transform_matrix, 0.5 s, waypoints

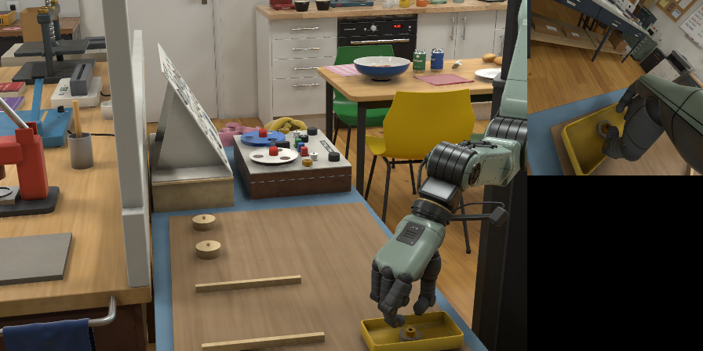R 750 -106 50, 5 -1 -100, 94 -35 5, 18, tips 22 30 128, 23 82 130, 8 52 89, -14 48 80. Base. Camera 1725 138 656, -84 -43 -34, -45 89 -2
matrix: 0.349 0.936 0.046 0.750 0.937 -0.349 -0.015 -0.106 0.002 0.048 -0.999 0.050; gripper: 0.018; thumb: 0.022 0.030 0.128; index: 0.023 0.082 0.130; middle: 0.008 0.052 0.089; ring: -0.014 0.048 0.080
base: 0.000 0.000 0.000

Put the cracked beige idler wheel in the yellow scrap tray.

matrix: 0.349 0.936 0.042 0.719 0.937 -0.349 -0.015 -0.101 0.001 0.045 -0.999 0.133; gripper: 0.042; thumb: 0.019 0.012 0.146; index: 0.020 0.097 0.147; middle: 0.008 0.052 0.090; ring: -0.013 0.048 0.080
